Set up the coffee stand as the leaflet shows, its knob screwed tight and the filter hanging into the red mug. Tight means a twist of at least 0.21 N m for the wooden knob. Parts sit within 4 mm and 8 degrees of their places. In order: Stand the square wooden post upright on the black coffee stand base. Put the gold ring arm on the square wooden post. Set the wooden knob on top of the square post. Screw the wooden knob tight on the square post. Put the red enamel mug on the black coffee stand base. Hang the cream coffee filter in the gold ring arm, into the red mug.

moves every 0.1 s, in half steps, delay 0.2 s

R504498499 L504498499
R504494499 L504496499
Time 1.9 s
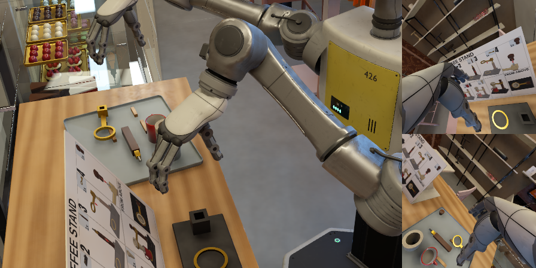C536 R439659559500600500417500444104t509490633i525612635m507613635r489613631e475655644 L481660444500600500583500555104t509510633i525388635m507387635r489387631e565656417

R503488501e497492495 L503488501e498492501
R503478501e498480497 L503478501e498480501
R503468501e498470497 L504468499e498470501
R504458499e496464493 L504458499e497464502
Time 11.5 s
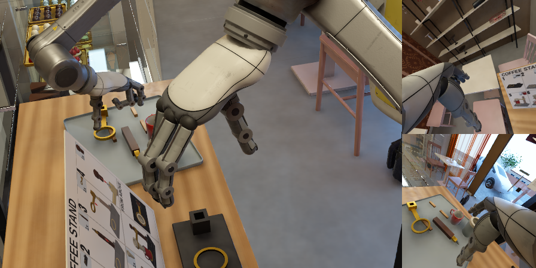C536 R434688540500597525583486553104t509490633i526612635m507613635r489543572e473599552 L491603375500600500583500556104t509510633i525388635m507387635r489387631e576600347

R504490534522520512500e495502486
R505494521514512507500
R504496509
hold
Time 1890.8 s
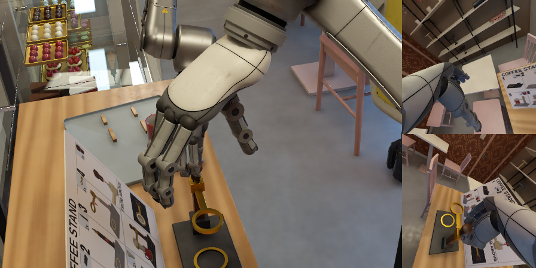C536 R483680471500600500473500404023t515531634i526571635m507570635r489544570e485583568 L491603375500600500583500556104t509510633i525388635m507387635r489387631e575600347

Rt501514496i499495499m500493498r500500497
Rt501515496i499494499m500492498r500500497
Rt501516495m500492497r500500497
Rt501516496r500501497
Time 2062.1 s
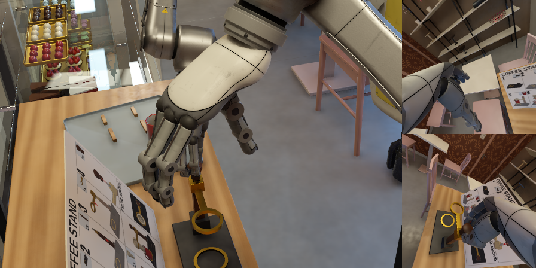C536 R483680471500600500473500404021t516532634i526569635m506570634r489544568e485583568 L491603375500600500583500556104t509510633i525388635m507387635r489387631e575600347

Rt502522493i498489497r500500497
Rt501521493r500501497
Rt501511497i499495498m500495498r500500499
Rt500501500i499500500m500500499r500500502
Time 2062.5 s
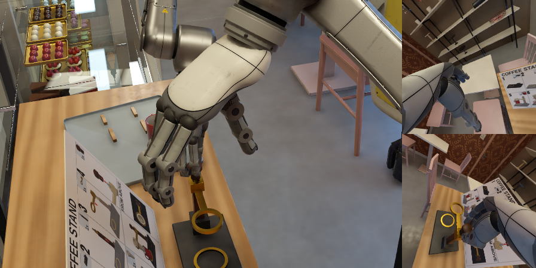C536 R483680471500600500473500404021t516532634i525569635m506570635r489544565e485583568 L491603375500600500583500556104t509510633i525388635m507387635r489387631e575600347

Rt500499500i500501500m500501500
Ri500501500m500501500
Ri500501500m500501500
Rt500500499i500501500m500501500
Rt499496500i500505500m500505500
Rt499495500r500499502
Ri500504500r500499504
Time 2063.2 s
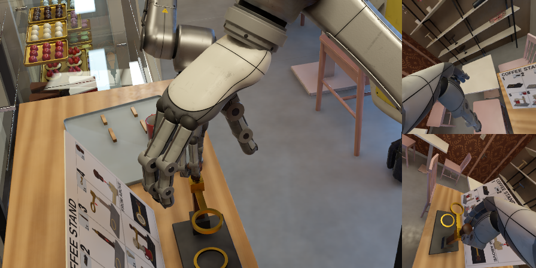C536 R483680471500600500473500404027t515529634i525571635m506572635r489544566e485583568 L491603374500600500583500556104t509510633i525388635m507387635r489387631e575600347

hold
Rr500500503
hold
hold
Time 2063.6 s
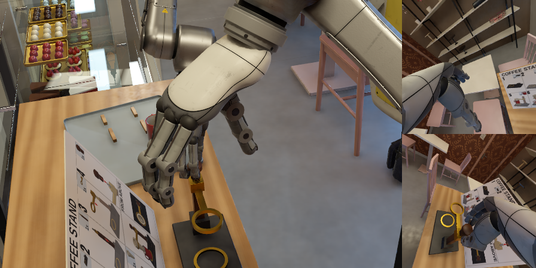C536 R483680471500600500473500404036t514525634i525576635m506576635r489543570e485583568 L491603374500600500583500556104t509510633i525388635m507387635r489387631e575600347

hold
Rt501503500i500497500m500498500
Rt501505500i500496500m500496500
Ri500496500
Rt501504500i500496500m500496500
Rt500503500i500496500m500496500
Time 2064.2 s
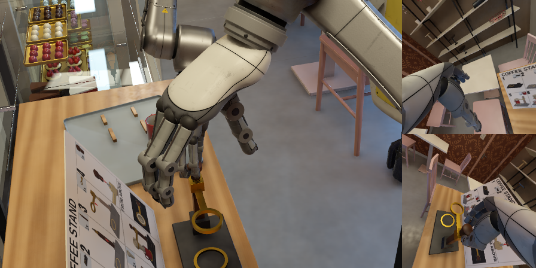C536 R483680471500600500473500404028t515528634i525572635m506573635r489543571e485583568 L491603374500600500583500556104t509510633i525388635m507387635r489387631e575600347

Rt500499500i500499500m500499500
Rt500507498i500498499m500498499r500500499
Rt501517495i499494498m500494498r500500497
Rt502524493i499490497m500491497
Rt502521493r500500497
Rt502522493i498489497m500490496r500500497
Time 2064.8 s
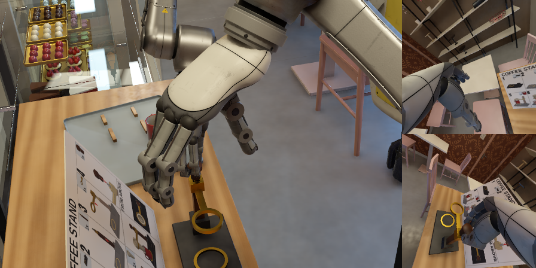C536 R483680471500600500473500404023t515531633i525570635m507570635r489543569e485583568 L491603375500600500583500556104t509510633i525388635m507387635r489387631e575600347

Rt502521493r500500497
Rt502521493r500500497
Rt501521493r500501497
Rt501520494i499490497r500501497
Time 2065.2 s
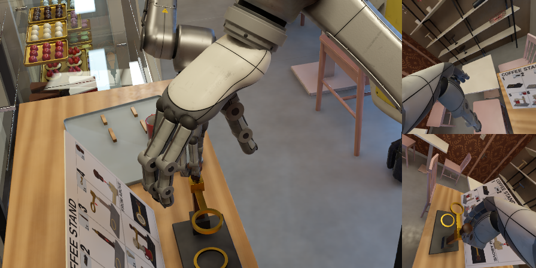C536 R483680471500600500473500404022t516532633i525569635m507570634r490543565e485583568 L491603375500600500583500556104t509510633i525388635m507387635r489387631e575600347

Rt501510497i499495498m500495498r500500499
Rt500501500i499500500m500499500r500499502
Rt500499500i500501500m500501500
Ri500501500
